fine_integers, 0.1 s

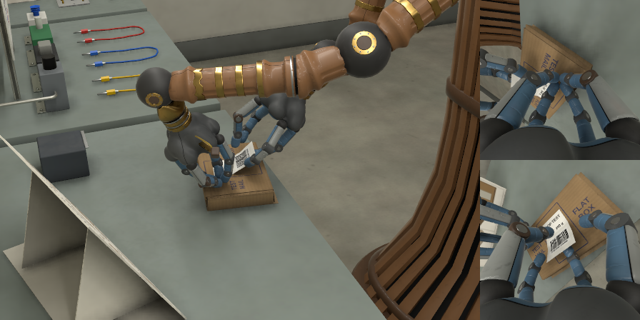R 630 20 82, 66 -13 -74, -73 14 -67, 27, tips 0 -30 179, 60 0 179, 0 17 179, -60 0 179. L 725 87 60, -44 -12 -89, 42 85 -31, 7, tips 0 12 177, 14 0 179, 0 -14 179, -13 0 178. Base. Camera 1083 1423 847, -26 -84 -47, -95 32 -4
62976,1980,8206,-16350,19820,-7718,2726,0,-2965,17878,5997,21,17887,-15,1721,17894,-6011,-5,17871,72502,8730,5955,-6850,-26271,3192,669,0,1198,17750,1384,-26,17923,16,-1431,17885,-1267,32,17799,0,0,0

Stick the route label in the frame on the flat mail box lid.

63033,2027,7776,-16621,20182,-7206,2735,0,-2907,17897,6003,21,17881,-5,1703,17883,-6057,-5,17899,72333,8704,5090,-6831,-26252,3223,2197,0,2798,18450,1345,42,17906,3,-1391,17865,-2156,508,18185,-2,3,0
